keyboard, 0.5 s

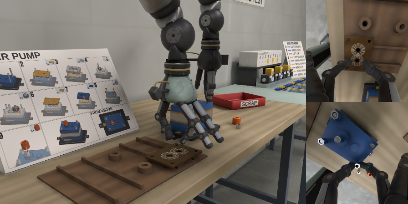R 179 172 883, 0 100 0, 0 0 100, 7, tips 0 -13 144, 23 104 128, 0 11 146, -23 103 129. L 54 220 629, -1 100 0, -74 0 67, 23, tips 0 21 145, 23 -103 129, 0 -20 146, -23 -103 129. Base. Camera 287, 0 21 98, 100 1 0

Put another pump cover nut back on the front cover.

R> d1 f1 s1 e60 x7 L> x1
